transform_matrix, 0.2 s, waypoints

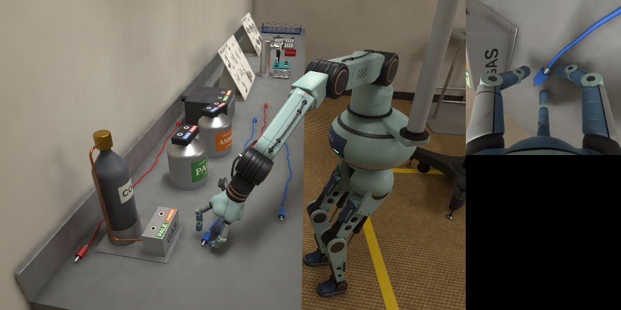R 647 418 845, 46 -4 -89, -82 38 -44, 48, tips 0 -33 147, 27 15 146, -28 17 146. Base. Camera 687 1077 1516, -13 -84 -53, -99 15 1
matrix: -0.351 -0.815 0.461 0.647 -0.925 0.378 -0.037 0.418 -0.144 -0.439 -0.887 0.845; gripper: 0.048; thumb: 0.000 -0.033 0.147; index: 0.027 0.015 0.146; middle: -0.028 0.017 0.146
base: 0.000 0.000 0.000

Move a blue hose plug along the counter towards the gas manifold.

matrix: -0.351 -0.815 0.461 0.647 -0.925 0.378 -0.037 0.419 -0.144 -0.439 -0.887 0.847; gripper: 0.054; index: 0.035 0.020 0.148
